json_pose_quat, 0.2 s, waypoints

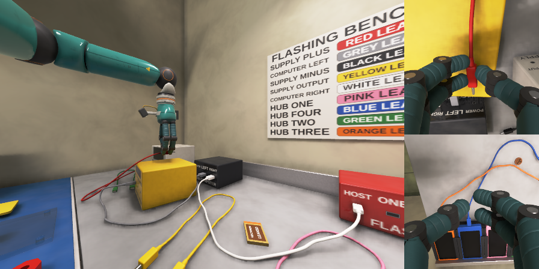R 339 -420 233, 0 0 -100, 18 98 0, 4, tips 0 -11 146, 12 10 147, -12 10 147. L 462 412 135, 0 0 -100, 37 93 0, 5, tips 0 12 145, 12 -10 146, -12 -10 146. Base. Head 36 0. Camera 171 53 185, 81 59 0, 59 -81 0
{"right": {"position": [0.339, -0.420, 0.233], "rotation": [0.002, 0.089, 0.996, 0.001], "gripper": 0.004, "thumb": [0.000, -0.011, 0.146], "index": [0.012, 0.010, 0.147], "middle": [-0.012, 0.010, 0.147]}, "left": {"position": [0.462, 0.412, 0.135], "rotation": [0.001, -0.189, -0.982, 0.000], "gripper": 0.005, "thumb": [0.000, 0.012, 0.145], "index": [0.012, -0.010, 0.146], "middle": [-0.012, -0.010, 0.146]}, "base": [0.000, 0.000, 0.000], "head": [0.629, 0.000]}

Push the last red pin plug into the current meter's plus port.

{"right": {"position": [0.343, -0.399, 0.236], "rotation": [0.012, 0.067, 0.998, 0.003], "index": [0.012, 0.010, 0.146]}, "left": {"position": [0.451, 0.414, 0.142], "rotation": [0.001, -0.198, -0.980, 0.000], "gripper": 0.000, "thumb": [0.000, 0.000, 0.140], "index": [0.012, -0.001, 0.142], "middle": [-0.012, -0.001, 0.143]}, "head": [0.627, 0.000]}
